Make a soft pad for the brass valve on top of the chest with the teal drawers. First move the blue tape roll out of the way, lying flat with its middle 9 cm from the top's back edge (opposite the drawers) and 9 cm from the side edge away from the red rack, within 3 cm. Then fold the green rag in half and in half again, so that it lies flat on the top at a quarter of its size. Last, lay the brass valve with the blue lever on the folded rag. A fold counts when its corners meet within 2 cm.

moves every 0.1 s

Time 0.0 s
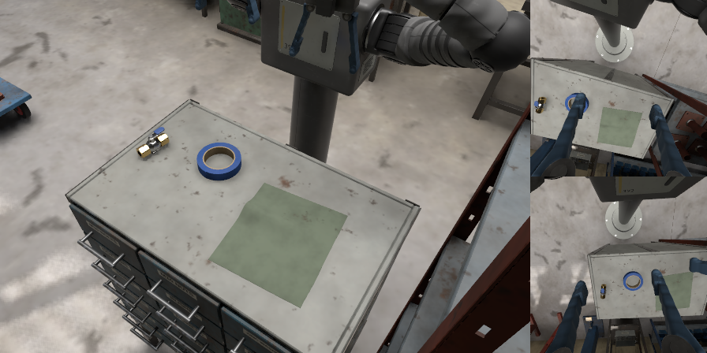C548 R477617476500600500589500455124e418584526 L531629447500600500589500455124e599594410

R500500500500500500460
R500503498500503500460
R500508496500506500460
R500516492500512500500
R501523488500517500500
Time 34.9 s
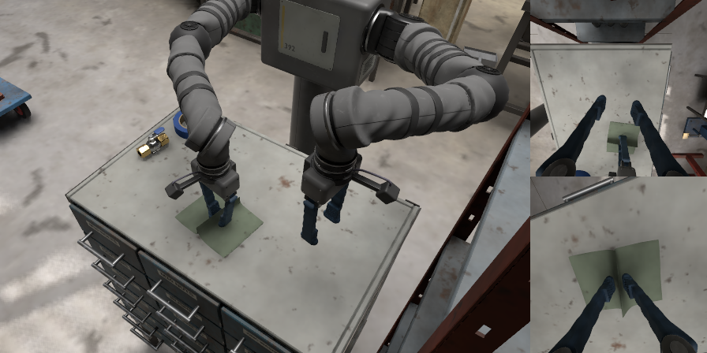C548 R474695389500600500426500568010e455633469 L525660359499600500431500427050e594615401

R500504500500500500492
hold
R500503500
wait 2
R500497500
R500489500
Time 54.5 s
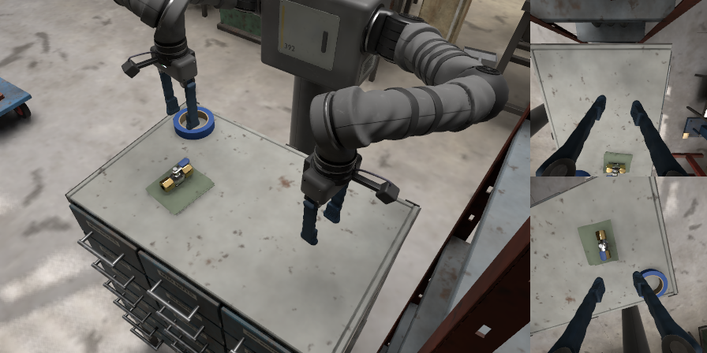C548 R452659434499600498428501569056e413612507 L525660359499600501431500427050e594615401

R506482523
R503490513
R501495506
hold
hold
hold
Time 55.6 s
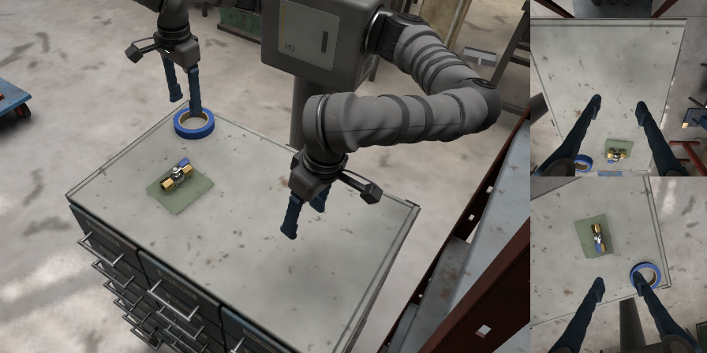C548 R453655440500600499428500569056e412609510 L518662366491599508432500427069e593622399

L448519547517499518500
L446519548517499518500
L446519548517499519500
L446519548517499519500
L447519548517499519500
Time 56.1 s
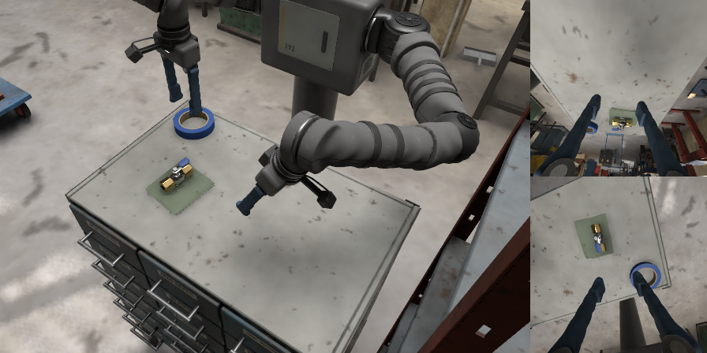C548 R453655440499600499428500569056e412609510 L493671388465588532433500426070e589641398

L447519548517499519500
L448520547517499518500
L450523544515499516500
L454526540511499513500
L464526532507500509500
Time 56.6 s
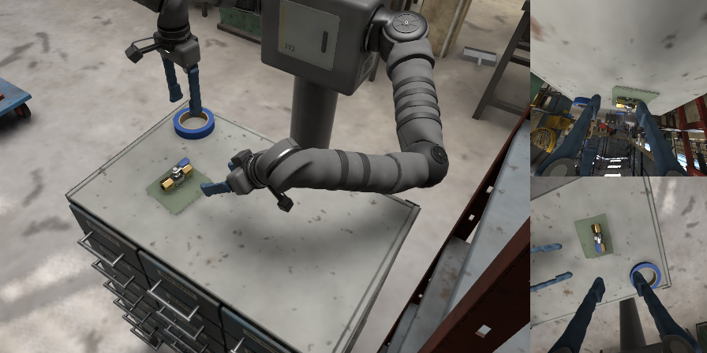C548 R453655440500600499428500569056e412609510 L472681407446568549433501425070e582662401

L475523523
L486515512
L494508505
hold
L500501500
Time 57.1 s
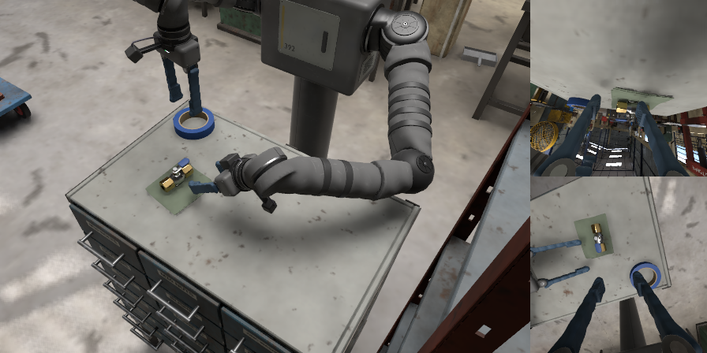C548 R453655440499600499428500569056e412609510 L465687413443564551433500425070e579668403

hold
R500500500500500500488
R500502498 L502499498498503500500
R499503495 L504498495495507499500
R498505493 L508497491492512499500
R498505491 L510496489490515499500
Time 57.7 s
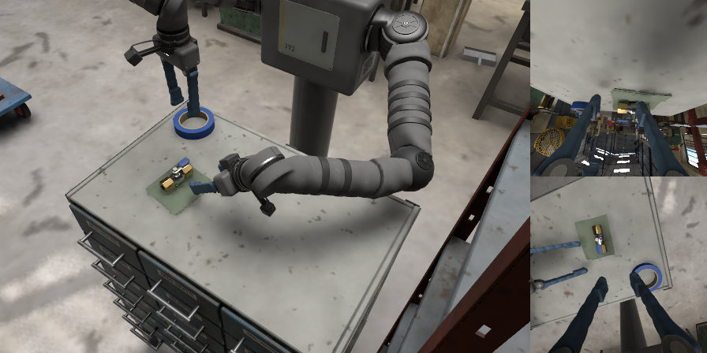C548 R453656439500600500428500569044e412609509 L467686411448568552427496432070e578665402

R497506490 L513495487488518499500
R497506489 L513495487487519499500
R497507488 L514495486487520499500
R497507487 L514495486487520499500
R497508485 L514495485487520499500
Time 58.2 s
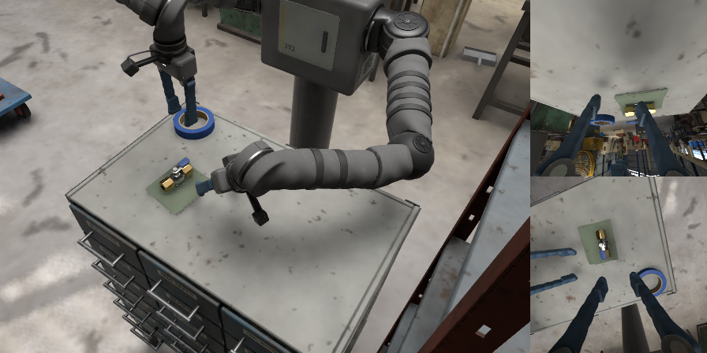C548 R452658434500600500428500569044e413611506 L472685406462577552412487454070e573653400

R496509484e505508489 L513495486487520499500
R496510483 L513495486487520499500
R496510483 L513495486487520499500
R495510483 L514495485487520499500
R495510483 L513494486487520499500
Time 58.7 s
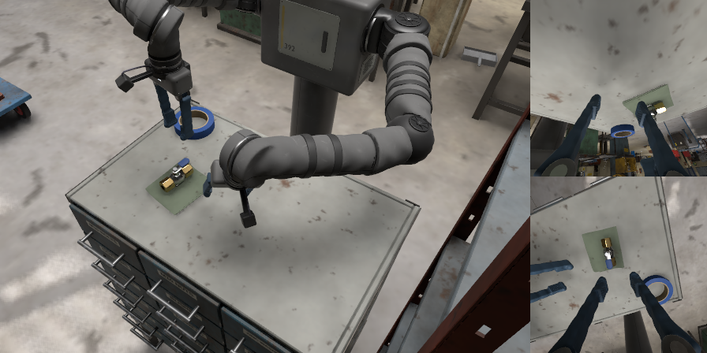C548 R450663427500600500428500569044e416614502 L478682399478587544402482488070e569641399

R495510483 L513494485486519499500
R495510483 L512495485486519499500
R496510484 L513495485487519499500
R496511484 L513495485487520499540
R496511486 L513495485487520498540
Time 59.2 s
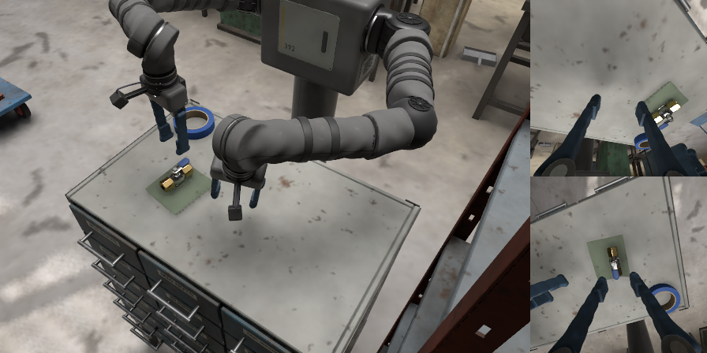C548 R448667420500600500428500569044e419616497 L483680393489594532403483517070e568631400

R497512488 L513495485487520498540
R498513491 L512495485487520499540
R498513493 L512494484487520499540
R499511495 L513494484487520499539
R500510496 L513494485487519499500
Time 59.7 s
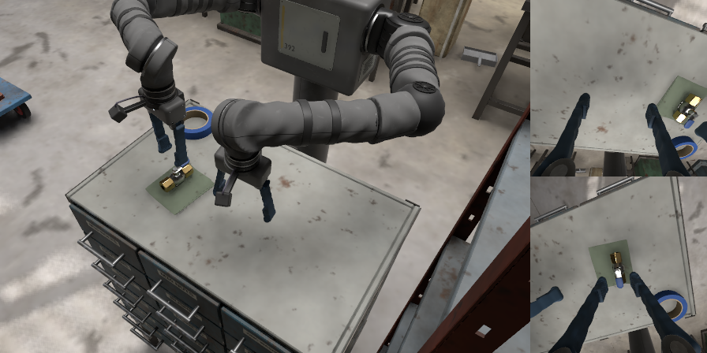C548 R447672416500600500428500569044e420619494 L488678387498599515412491547110e569624400

R500510498 L512495486488518499500
R500509498 L510496488490515499500
R500507499 L507496491492511500500
R500505500 L505498494495507500500
L503499498497504500500
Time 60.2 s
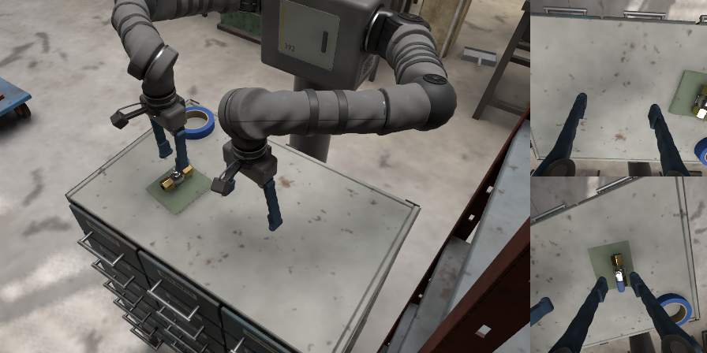C548 R447676415499600499428500569044e420621494 L493676382500600501425500566120e573620401

hold
hold
hold
R500514500
R500528500
R500539500
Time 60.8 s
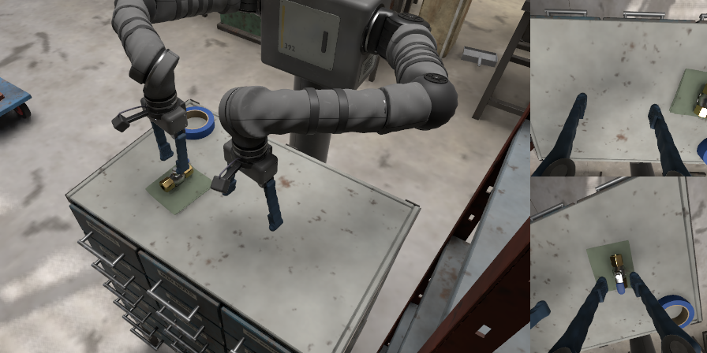C548 R447679416500600499428500570044e419623494 L493676382501600500425500566120e573619401

R500538499500499500500
R500531500
R500523500
R500513500
hold
